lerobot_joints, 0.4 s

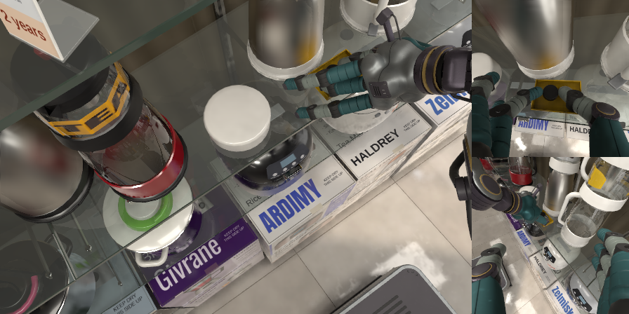R joints 42 15 -4 106 48 61 -45, 623 -453 1294, 53 61 -59, 80 -58 13, 202, tips 0 -119 232, 37 116 235, 0 116 235, -37 116 235. L joints -26 63 12 97 75 -57 26, 803 -160 1080, 70 18 -69, 10 -98 -16, 34, tips 0 33 232, 37 -124 232, 0 -29 235, -37 -124 232. Torso joints 256. Camera 475 249 1860, 35 -12 -93, -56 -83 -10
{"right_j1.pos": 41.6, "right_j2.pos": 15.2, "right_j3.pos": -3.8, "right_j4.pos": 106.2, "right_j5.pos": 48.5, "right_j6.pos": 60.8, "right_j7.pos": -45.3, "right_grip.pos": 100, "right_thumb_x.pos": 0.0, "right_thumb_y.pos": -119.0, "right_thumb_z.pos": 232.1, "right_index_x.pos": 36.8, "right_index_y.pos": 116.3, "right_index_z.pos": 234.7, "right_middle_x.pos": 0.0, "right_middle_y.pos": 116.3, "right_middle_z.pos": 234.7, "right_ring_x.pos": -36.8, "right_ring_y.pos": 116.3, "right_ring_z.pos": 234.7, "left_j1.pos": -25.9, "left_j2.pos": 63.0, "left_j3.pos": 11.8, "left_j4.pos": 97.2, "left_j5.pos": 75.1, "left_j6.pos": -56.5, "left_j7.pos": 26.1, "left_grip.pos": 17, "left_thumb_x.pos": 0.0, "left_thumb_y.pos": 33.3, "left_thumb_z.pos": 231.9, "left_index_x.pos": 36.8, "left_index_y.pos": -123.7, "left_index_z.pos": 232.0, "left_middle_x.pos": 0.0, "left_middle_y.pos": -29.3, "left_middle_z.pos": 234.9, "left_ring_x.pos": -36.8, "left_ring_y.pos": -124.1, "left_ring_z.pos": 232.0, "t1.pos": 255.5}

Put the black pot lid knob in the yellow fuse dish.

{"right_j1.pos": 41.6, "right_j2.pos": 15.2, "right_j3.pos": -3.8, "right_j4.pos": 106.2, "right_j5.pos": 48.5, "right_j6.pos": 60.8, "right_j7.pos": -45.3, "right_grip.pos": 100, "right_thumb_x.pos": 0.0, "right_thumb_y.pos": -119.0, "right_thumb_z.pos": 232.1, "right_index_x.pos": 36.8, "right_index_y.pos": 116.3, "right_index_z.pos": 234.7, "right_middle_x.pos": 0.0, "right_middle_y.pos": 116.3, "right_middle_z.pos": 234.7, "right_ring_x.pos": -36.8, "right_ring_y.pos": 116.3, "right_ring_z.pos": 234.7, "left_j1.pos": -25.9, "left_j2.pos": 63.0, "left_j3.pos": 11.8, "left_j4.pos": 97.3, "left_j5.pos": 75.0, "left_j6.pos": -56.5, "left_j7.pos": 26.2, "left_grip.pos": 23, "left_thumb_x.pos": 0.0, "left_thumb_y.pos": 41.2, "left_thumb_z.pos": 231.9, "left_index_x.pos": 36.9, "left_index_y.pos": -140.7, "left_index_z.pos": 224.1, "left_middle_x.pos": 0.0, "left_middle_y.pos": -38.3, "left_middle_z.pos": 235.0, "left_ring_x.pos": -36.9, "left_ring_y.pos": -141.1, "left_ring_z.pos": 224.0, "t1.pos": 255.5}
